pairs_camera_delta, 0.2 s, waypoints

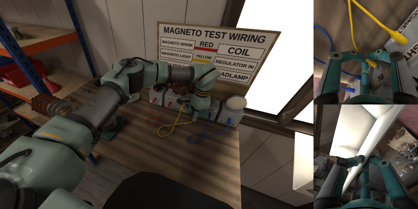R 622 102 159, 0 75 66, -40 61 -68, 0, tips 0 -11 146, 4 2 146, -5 2 145. L 189 61 646, 2 71 70, -60 -55 58, 9, tips 0 13 132, 9 -6 131, -10 -8 132. Base. Head 23 42. Camera 507, 0 -74 -67

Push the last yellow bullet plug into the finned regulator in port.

R: position x=+0 y=-1 z=-1 rotation rx=+0.2 ry=+0.0 rz=-0.1 grip=+34 thumb thumb_x=+0 thumb_y=+25 thumb_z=-17 index index_x=-31 index_y=-18 index_z=-30 middle middle_x=+31 middle_y=-17 middle_z=-29 | L: position x=+2 y=-8 z=-5 rotation rx=+0.3 ry=+0.2 rz=-0.2 grip=-9 thumb thumb_x=+0 thumb_y=-3 thumb_z=-2 index index_x=-1 index_y=+0 index_z=-1 middle middle_x=+3 middle_y=+4 middle_z=-3 | base forward=+0 left=+0 turn_left=+0.0 | head pan=-0.1 tilt=+0.0
